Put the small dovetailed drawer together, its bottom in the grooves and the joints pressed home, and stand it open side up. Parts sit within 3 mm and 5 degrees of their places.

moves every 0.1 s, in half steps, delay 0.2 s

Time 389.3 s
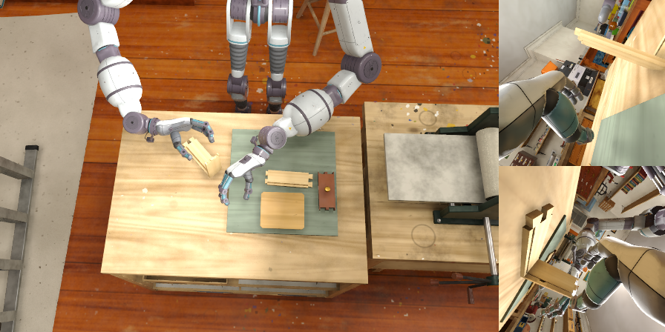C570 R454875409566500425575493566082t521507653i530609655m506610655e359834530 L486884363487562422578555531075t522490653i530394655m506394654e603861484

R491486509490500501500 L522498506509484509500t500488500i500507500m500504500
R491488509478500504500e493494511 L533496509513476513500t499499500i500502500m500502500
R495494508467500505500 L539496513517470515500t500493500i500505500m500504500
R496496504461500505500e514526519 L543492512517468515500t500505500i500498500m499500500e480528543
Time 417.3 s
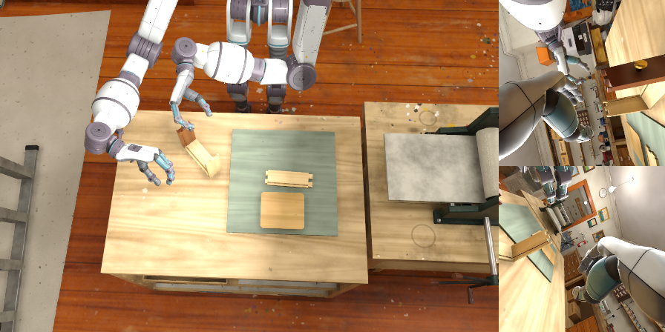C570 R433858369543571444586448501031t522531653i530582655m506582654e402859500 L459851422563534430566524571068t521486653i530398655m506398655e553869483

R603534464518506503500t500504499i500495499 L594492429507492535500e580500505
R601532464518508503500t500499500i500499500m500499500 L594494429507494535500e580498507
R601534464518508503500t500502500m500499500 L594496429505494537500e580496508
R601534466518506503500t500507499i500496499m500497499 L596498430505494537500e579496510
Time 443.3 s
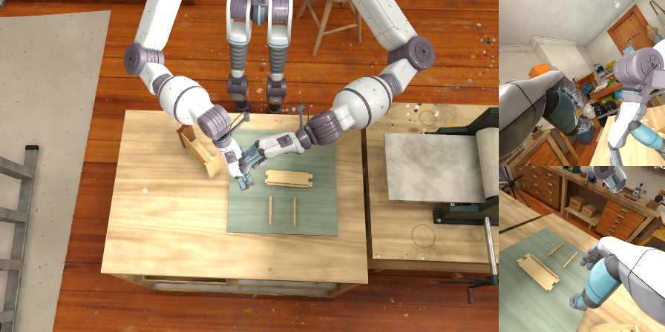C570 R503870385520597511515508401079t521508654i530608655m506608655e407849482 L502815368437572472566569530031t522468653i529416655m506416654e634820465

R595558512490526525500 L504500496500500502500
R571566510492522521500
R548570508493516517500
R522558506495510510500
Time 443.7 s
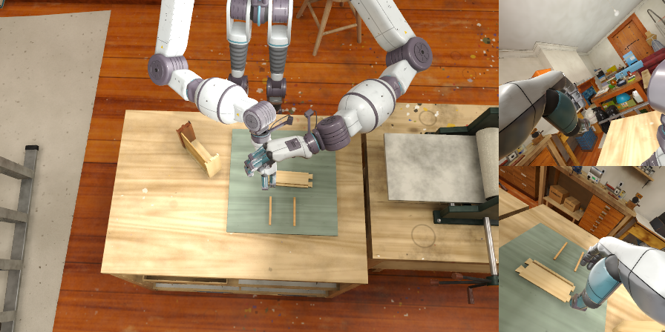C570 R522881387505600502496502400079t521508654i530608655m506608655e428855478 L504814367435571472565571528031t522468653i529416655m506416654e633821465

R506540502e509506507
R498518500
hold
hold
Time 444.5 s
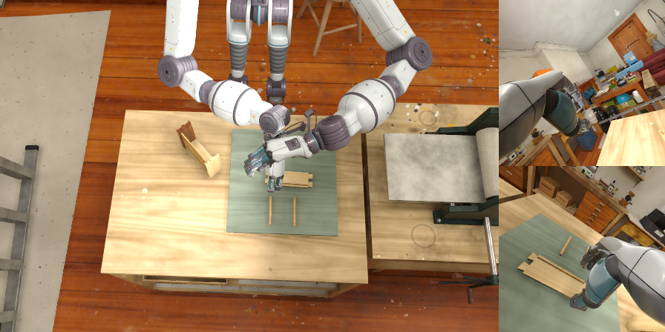C570 R524891387500600500492500400079t521508654i530608655m506608655e432857479 L504814367435571472565571528031t522468653i529416655m506416654e633821466

R502532500
R500524500
R498520500
R498514500
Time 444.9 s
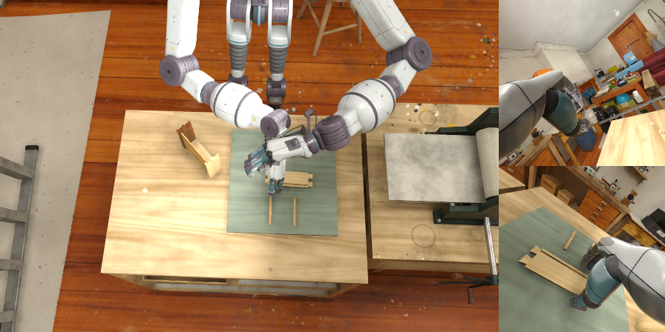C570 R525899387500600500492500400079t521508654i530608655m506608655e433859482 L504814367435571472565571528031t522468653i529416655m506416654e633821466

R498512500
hold
R500512500
hold
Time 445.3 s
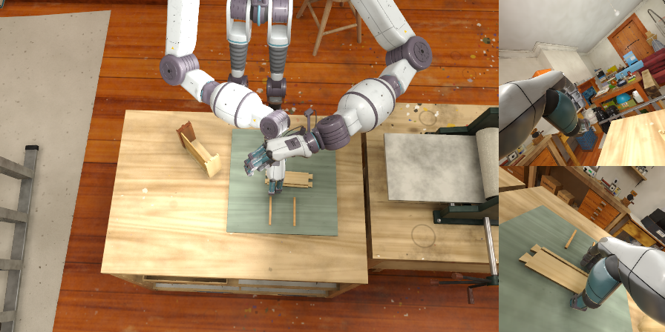C570 R525900387500600499492499400079t521508654i530607655m506607655e433859482 L504814367435571472565571528031t522468653i529416655m506416654e633821466

hold
R498504500t500501500i501500500m500499500
R498498500t500505500i500497500m500495500
hold
R500498500i500496500m500495500
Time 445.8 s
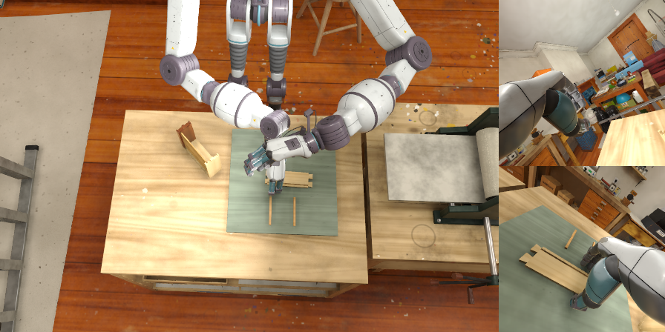C570 R525900387500600499492499400078t521509654i530608655m506607654e433859482 L504815367435571472565571528031t522468653i529416655m506416654e633821466

Rt500503500i500496500m500495500
R500498500t500503500i500496500m500495500
Rt500503500i500496500m500495500
R500498500t500503500i500496500m500495500
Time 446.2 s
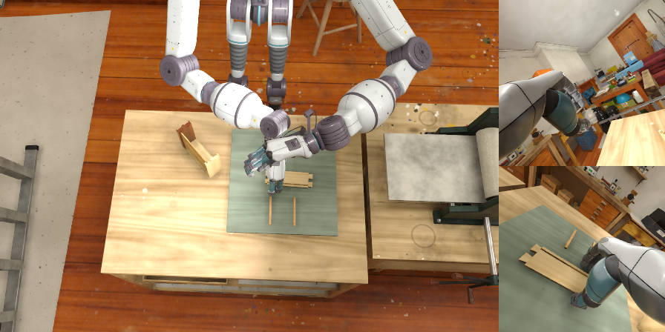C570 R525899387500600500492500400068t521514654i530603655m506601655e433859482 L504814367435571472565571528031t522468653i529416655m506416654e633821466

Rt500503500i500495500m500495500
R500498500t500504500i500495500m500495500
Rt500504500i500495500m500495500
Rt500504500i500494500m500495500
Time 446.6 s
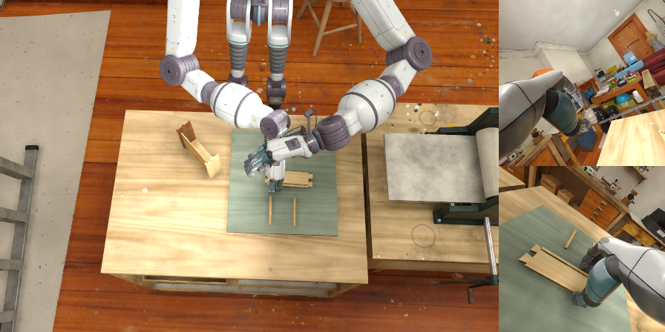C570 R525899387500600500492500400059t521517654i530598655m506594655e433859482 L504814367435571472565571528031t522468653i529416655m506416654e633821466

R500500500t500499500i500494500m500499500
R500500500i500494500
R500500500t500502500i500499500m500499500e496496496
Rt501508499i500496499m500497499
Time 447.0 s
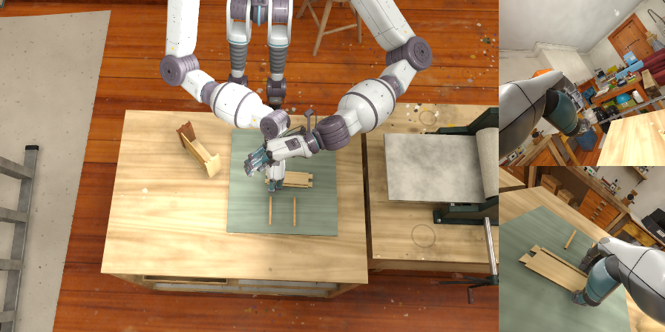C570 R525898387500600500492500400053t521518654i530591655m506591655e433859482 L504814367435571472565571528031t522468653i529416655m506416654e633821466

Ri500497499
Rt500507499i500496499m500497499
Rt500505500i500497500m500497500
Rt500505500i500496500m500497500
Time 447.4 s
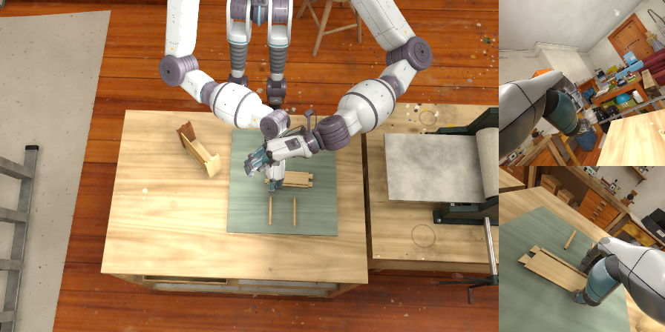C570 R525898387500600500492500400045t522523653i530588654m506589654e433858481 L504814367435571472565571528031t522468653i529416655m506416654e633821466

Rt500506500i500496500m500497500
Rt500506499i500496499
Rt500506499i500496499m500497499
Rt501507499i500496499
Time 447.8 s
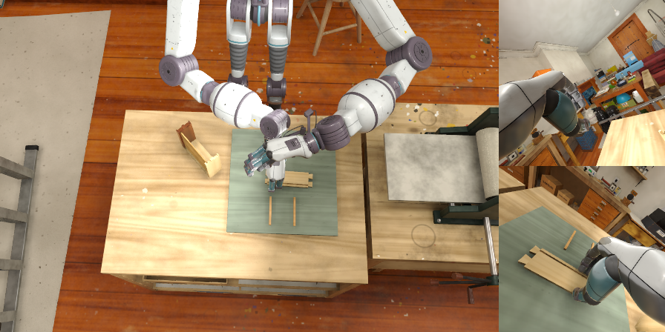C570 R525898387500600500492500400039t521527653i529585654m506588654e433858481 L504814367435571472565571528031t522468653i529416655m506416654e633821466

Rt501508499m500496499
R500500500t501509498i500496499
R500496500t501510498i500495499
R500488500m500495499
R500480500t501511498i500494499
R500474500t501512497m500494498
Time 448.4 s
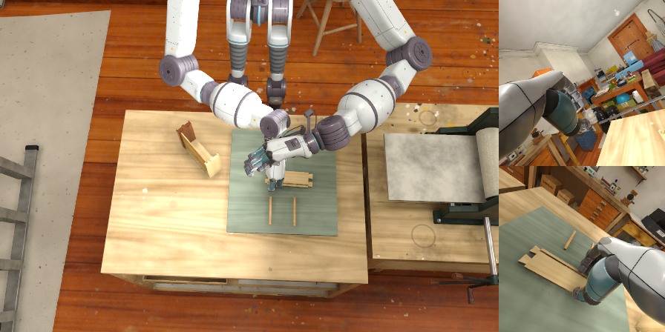C570 R525897387500600500492500400039t522527653i529584654m506588654e433858481 L504814367435571472565571528031t522468653i529416655m506416654e633821466

R500472502t501513497i500493498
R502482500
R500494500t501515497i500492498m500493498
hold
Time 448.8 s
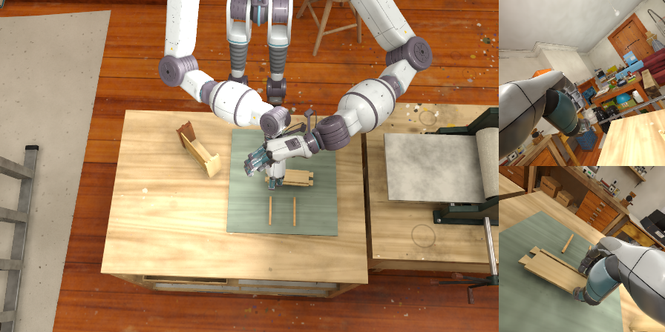C570 R525892387500600500492500400039t522527653i529584654m506588654e433857480 L504814367435571472565571528031t522468653i529416655m506416654e633821466

R500500500t501517497i500491498
R500498500t501518496i500490497 Lt500502500i500498500m500498500
R500486500t502519496m500492498 Lt500503500i500497500m500497500
R496472502498502496500t502520495i500489497
R488454505493508489500e479500506
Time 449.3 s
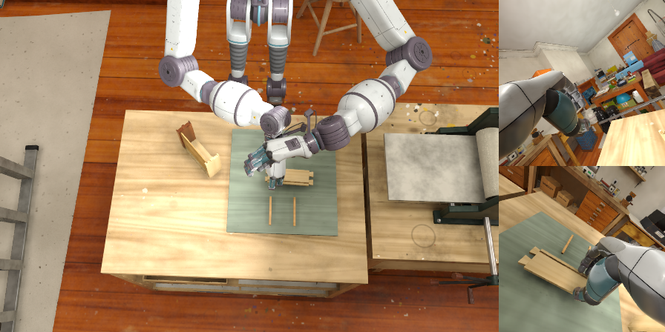C570 R525892387500600500492500400039t521527653i529584654m506588655e433857480 L504814367435571472565571528033t521469653i530416655m506415654e633821466

R473442510489514483500t502522495i500488497m500491497e464506519
R459440515486518479500e455514534
R448446518482520476500
R444452520482520474500
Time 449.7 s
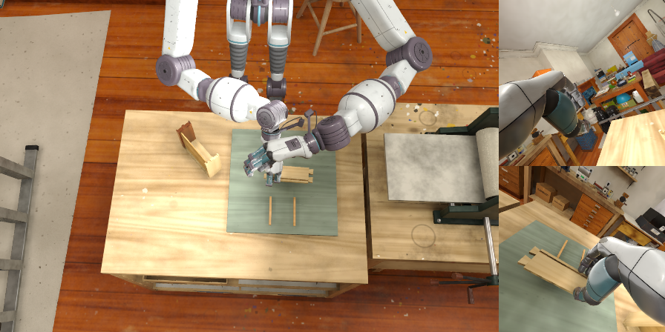C570 R521881388508599494485495401039t521527653i530584654m506588655e426858484 L504814367435571472565571528037t521471653i530414655m506413654e633821466

R444454520482520474500
R442456521482522474500
R442458521480522474500e455520565
R442460521480520474500e455516565
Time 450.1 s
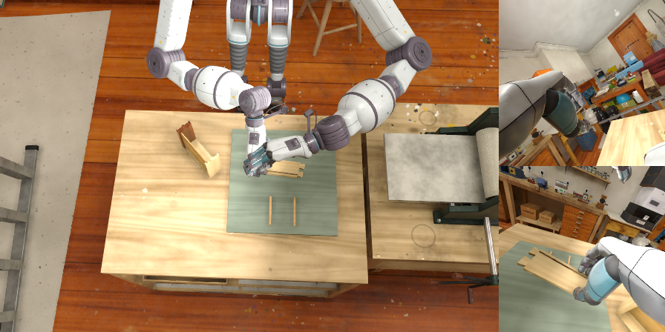C570 R510870392524595478469486406038t521527653i530584654m506588655e416863496 L504814367435571472565571528037t521471653i530414655m506413654e633821466

R440462521482520474500e460516569
R438464521482522472500e466518571
R438466521482522472500e470516576 L500500502498502500500
R438470523480520474500e472516578 L495506510494502500500
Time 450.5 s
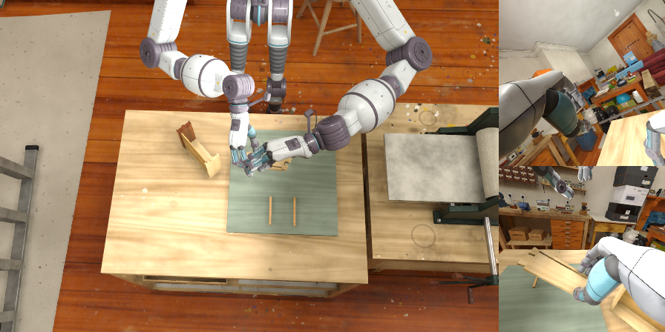C570 R498861396537584461452482414038t520527653i530583654m506588655e408867511 L504814367435571472565571528037t521471653i530414655m506413654e633821466

R436468523478520474500e471512580 L491504517486504499500
R436476525478518474500 L483516533476508498500
R434476523476514474500 L478516542466510499500
R434482523476514472500 L476520550464510499500
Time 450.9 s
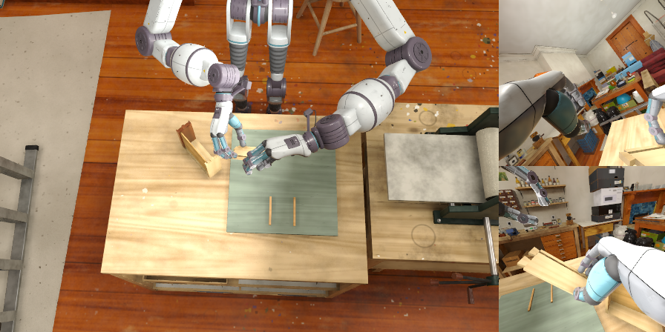C570 R485854400545569444436481425038t520527653i530583654m506588655e402869528 L503816369435569468566572522037t521471653i530414655m506413654e633825468

R432486525476514472500e484504599 L476520548464510499500
R432488525476514472500e492504600 L476518548464512499500
R432492525476514474500e504506601 L476520548462512501500
R432498523476514474500e522512602 L476524546464512499500
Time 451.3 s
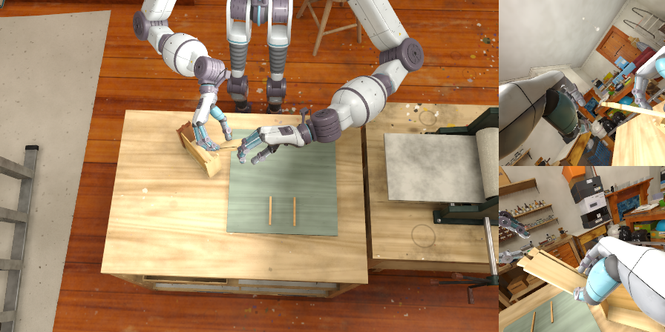C570 R471848405551549429426483435038t520527653i530583654m506588655e397870548 L498818379432559456567574497037t521471653i530413655m506413654e629837476

R432496523474514472500e538514599 L476522546464512499500
R432496523474516472500e554518595 L476518546462512499500
R438500521478514474500 L476522548464512499500
R455500516484510481500 L476520546464512499500
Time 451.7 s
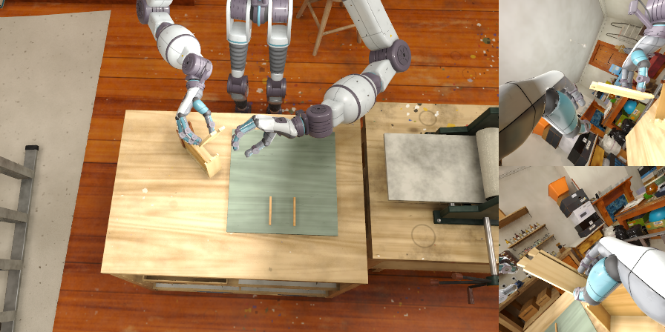C570 R457845409551526418418488445038t520527653i530583654m506588655e403872568 L493822389428545447565570471037t521471653i530414655m506413654e623849485

R469500510489508487500 L478520544462510499500
R486502503495506494500 L476522544464512499500e471536534
L474520544464512499500e473530530
L474520542464512499500e474528528
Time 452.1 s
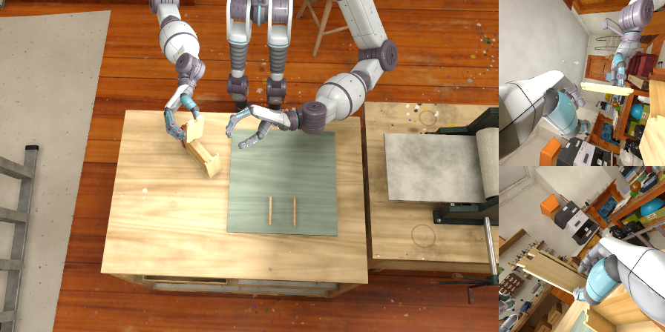C570 R448844412548511413413493451038t520527653i530583654m506588655e412874576 L488826398424530442562559448037t521471653i530414655m506413654e616859493

R500502500 L474522544464512499500
L474520544464512499500
L474518542462510499500
L473520540462510499500
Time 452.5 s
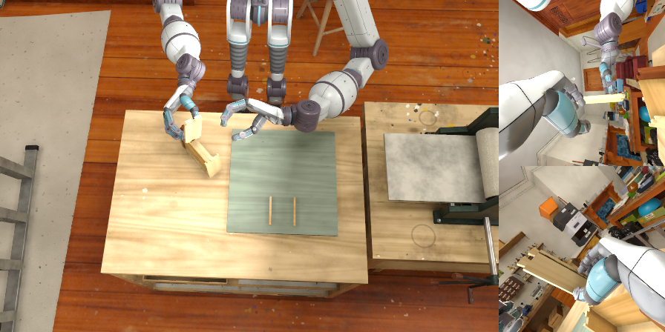C570 R448845412547510413413493452038t520527653i530583654m506588655e413875576 L483829408419514443557542429037t521471653i530414655m506413654e610865499

L469520538464512497500
L464516527468510497500
L463510515472508498500e475506488
L468506503482506499500e479502482
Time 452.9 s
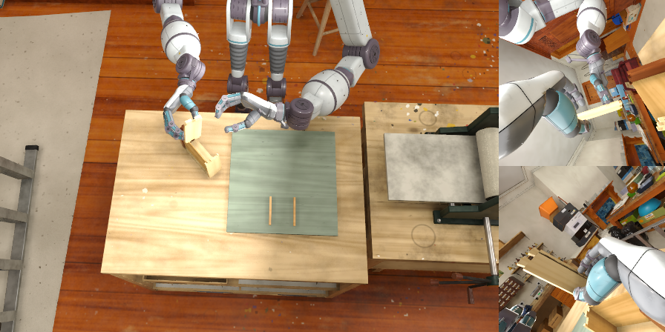C570 R448844412547510413413493452038t520527653i530583654m506588655e413875576 L477832416415499447552520417037t521471653i530413655m506413654e604869502

L476502494492504499500e484500481
L486502495
hold
hold
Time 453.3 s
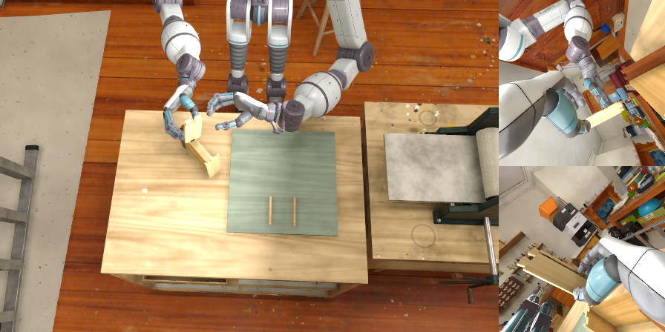C570 R448845412547510412413493452038t520527653i530583654m506588655e413875576 L471833417413494451549510413037t521471653i530414655m506413654e600869499

hold
L489498491498500502500
L473498482498500504500
L458498474500502504500
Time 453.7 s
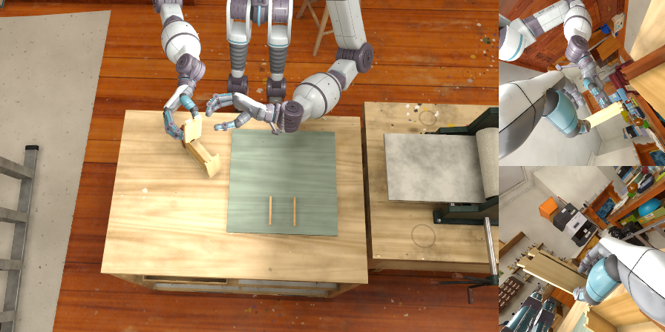C570 R448844412547510413413493452038t520527653i530583654m506588655e413875576 L470833417413494451549510413037t521471653i530413655m506413654e600869499

L450496472
L452494472
L462496477
L473498484500498500500e482496480
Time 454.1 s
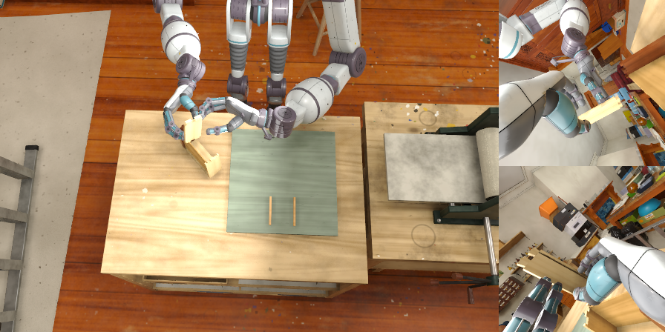C570 R448845412547510412413493452038t520527653i530583654m506588655e413875576 L461832412413491452547511413037t521471653i530414655m506413654e590870493

L483498491
L490498497
hold
hold
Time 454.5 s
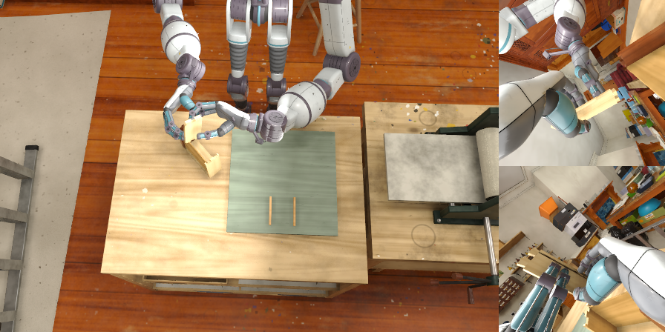C570 R448845412547510412413493452038t520527653i530583654m506588655e413875576 L456832408413491451548511413037t521471653i530414655m506413654e587869490

hold
Lt500495500i500504500m500503500
Lt500494500i500505500m500504500
Lt500494500i500505500m500504500
Lt500495500i500505500m500504500
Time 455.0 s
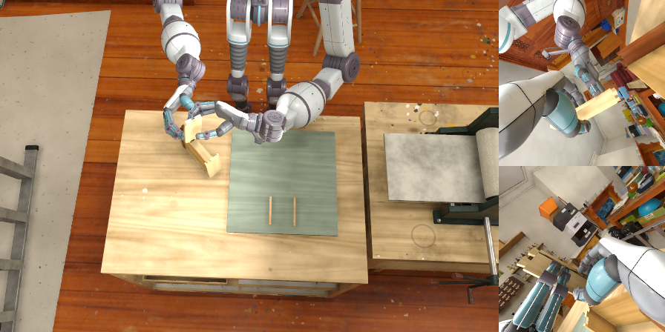C570 R448845412547510413413493452038t520527653i530583654m506588655e413875576 L456832408413491451548511413034t522469653i529415655m506414654e587869490

Lt500496500i500505500m500504500
Lt500496500i500505500m500504500
Lt500496500i500506500m500504500
Lt500496500i500506500m500504500
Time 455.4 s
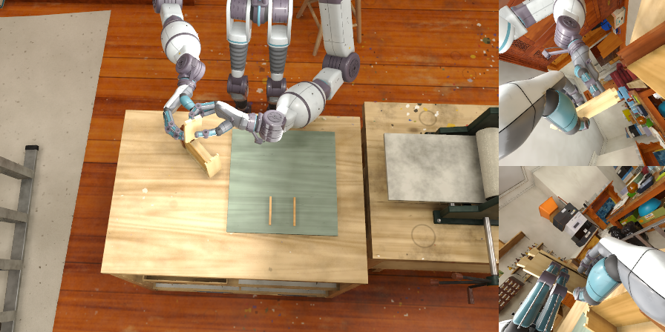C570 R448845412547510413413493452038t520527653i530583654m506588655e413875576 L456832408413491451548511413022t522463653i529422655m506419654e587869490

Lt500496500i500506500m500504500
Lt500495500i500506500m500505500
Lt499495500i500501500m500505500
L500500498t499495500m500505500
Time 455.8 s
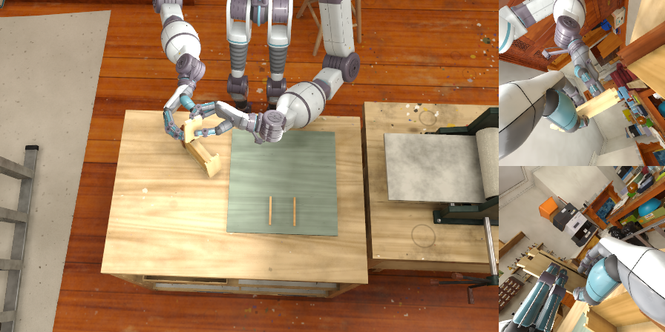C570 R448845412547510413413493452038t520527653i530583654m506588655e413875576 L456832408413491451548511413012t522458653i529428655m506424654e587869490

Lt499500500m500505500
Lt500499499i500504499m500500499
Lt502485495i500513496m500504498
Lt504470488i500521492m501508496
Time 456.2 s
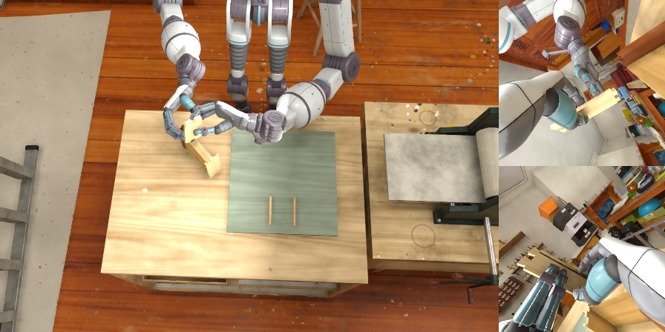C570 R448845412547510412413493452038t521527653i530584654m506588655e413875576 L456832408413491451548511413007t521455654i530428655m506429655e587869490

Lt505461482i499527488m501512495
Lm501511494
Lm500512494
hold
hold
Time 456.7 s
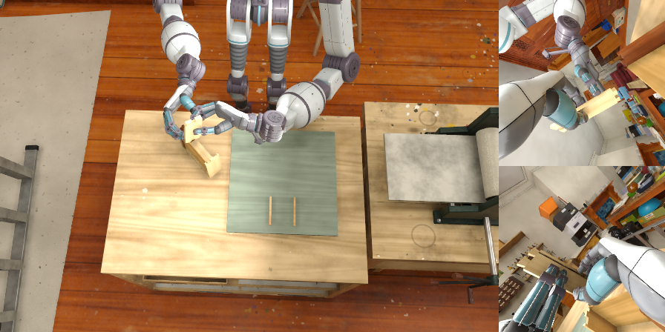C570 R448845412547510413413493452038t520527653i530583654m506588655e412875576 L456832408413491451548511413002t522453653i531430655m505430654e587869490

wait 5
Rt503519496i500491498m500494498
Rt502503499i500505500m500505499
Rt501486501i500520501m500514500
Rt501479500i500525500m500515500
Rt500478500i500521500m500517500
Rt500489500i500509500m500510500
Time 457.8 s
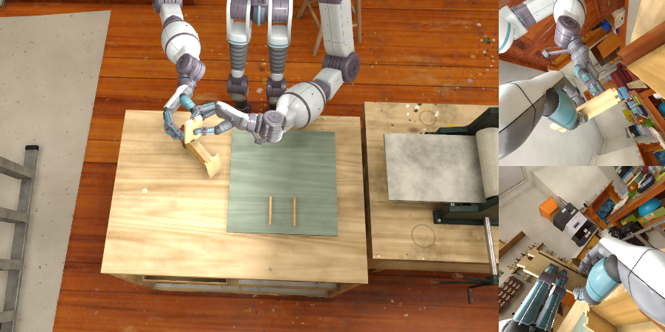C570 R448844412547510413413493452053t521522653i530595655m506596654e412875576 L456832408413491451548511413002t522453653i531430655m505430654e587869490

hold
hold
R498500504
R495500510
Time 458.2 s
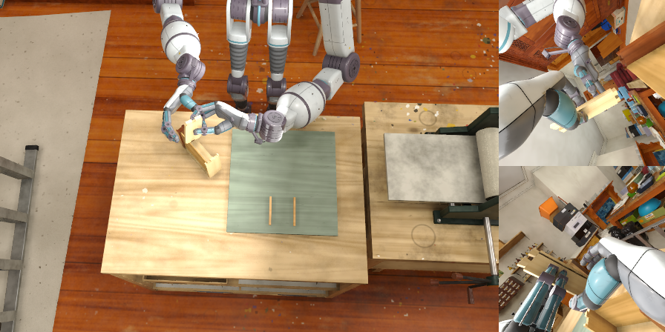C570 R448844412547510413413493452083t521506653i530609655m506609655e413875576 L456832408413491451548511413002t522453653i531430655m505430654e587869490

R488498521
R481496533e485484535
R477494540e480480545
R476494544e482478549
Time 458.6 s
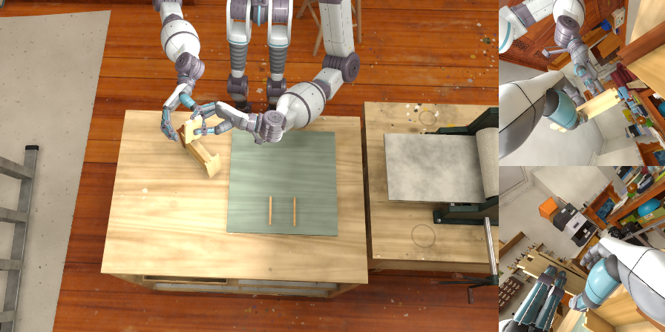C570 R446844415547510413413493452083t521506653i530609655m506609655e411873581 L456832408413491451548511413002t522453653i531430655m505430654e587869490

R481498535 Li498527487
hold
hold
R500502498
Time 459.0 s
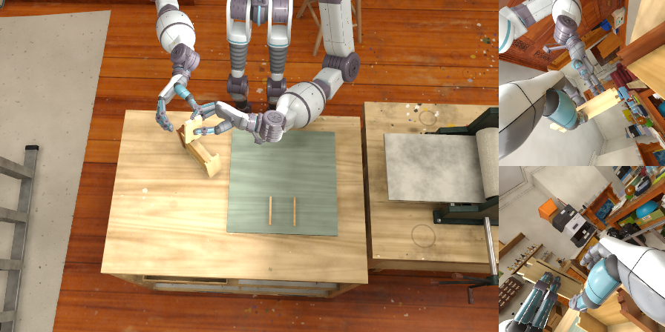C570 R442843423547510413413493452083t521506653i530609655m506609655e408869589 L456832408413491451548511413002t522453653i530430655m505430654e587869490

hold
R500500502
hold
R500500502
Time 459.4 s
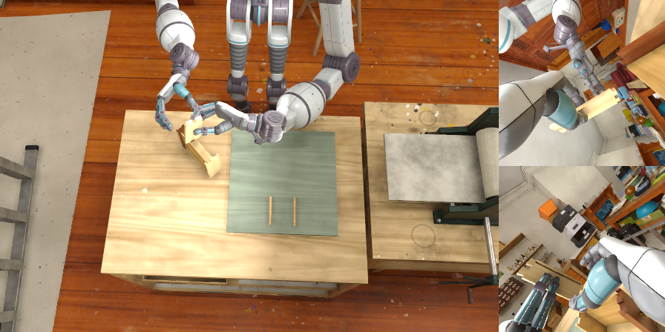C570 R442843423547510413413493452083t521506653i530609655m506609655e408869589 L456832408413491451548511413002t521453653i529430655m505430654e587869490

R500500502
hold
hold
R491498509500498502500 L504502494498500498500
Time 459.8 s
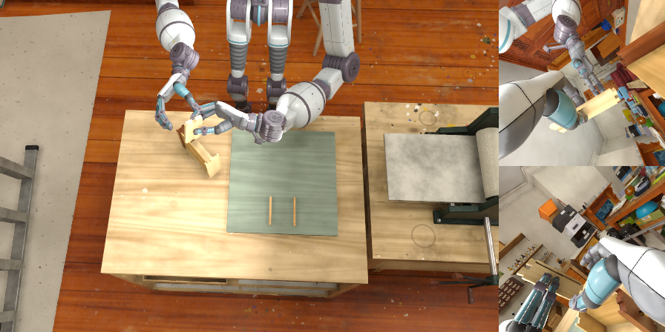C570 R442843423547510412413493452083t521506653i530609655m506609655e408869589 L456832408413491451548511413002t521453653i529430655m505430654e587869490

R483498517504496504500 L509504487495500494500
R466502517511492509500 L509506487487500487500
R451504512517488513500 L505510490480500478500
R442512501523484518500e355406482 L502516496476500474500
